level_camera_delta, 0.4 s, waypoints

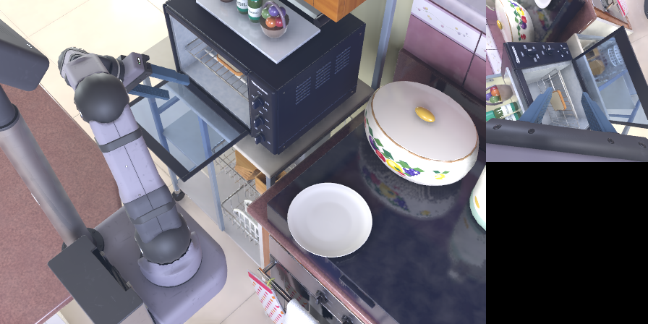R -233 1181 989, 66 69 30, -72 69 1, 68. Camera 1426, -5 84 54, 100 5 0

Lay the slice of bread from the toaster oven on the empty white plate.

R515542533502478474487
